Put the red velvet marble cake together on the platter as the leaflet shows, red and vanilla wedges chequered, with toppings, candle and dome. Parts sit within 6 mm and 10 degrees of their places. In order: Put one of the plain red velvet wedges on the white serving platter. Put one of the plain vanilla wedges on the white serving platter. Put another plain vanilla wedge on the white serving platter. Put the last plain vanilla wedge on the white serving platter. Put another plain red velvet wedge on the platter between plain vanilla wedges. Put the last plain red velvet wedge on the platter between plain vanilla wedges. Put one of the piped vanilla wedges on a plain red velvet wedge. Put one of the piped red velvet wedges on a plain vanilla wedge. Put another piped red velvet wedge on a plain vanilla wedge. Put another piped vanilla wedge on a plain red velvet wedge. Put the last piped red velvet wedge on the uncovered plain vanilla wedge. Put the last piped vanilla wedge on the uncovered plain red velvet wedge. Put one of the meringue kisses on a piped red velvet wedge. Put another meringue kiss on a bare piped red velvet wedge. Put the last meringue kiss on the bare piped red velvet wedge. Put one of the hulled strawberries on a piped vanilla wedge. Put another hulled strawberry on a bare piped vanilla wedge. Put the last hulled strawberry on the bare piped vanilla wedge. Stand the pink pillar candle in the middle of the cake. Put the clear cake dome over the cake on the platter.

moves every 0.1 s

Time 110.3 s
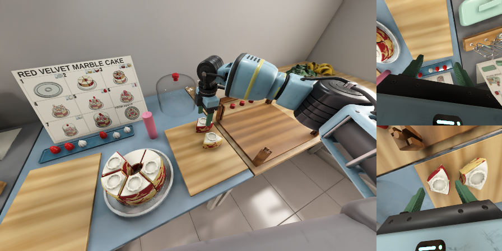C546 R518600353500600500532500405075e578547306 L374564283500600500401500512075e356541216

R500528501
R500522500
R500512500
R500505500
hold
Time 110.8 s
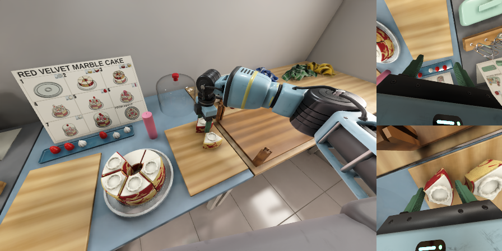C546 R518611353500600500532500405075e578551306 L374565283500600500401500512075e356541216

R500500500
hold
R500500500500500500479
hold
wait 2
R500498500
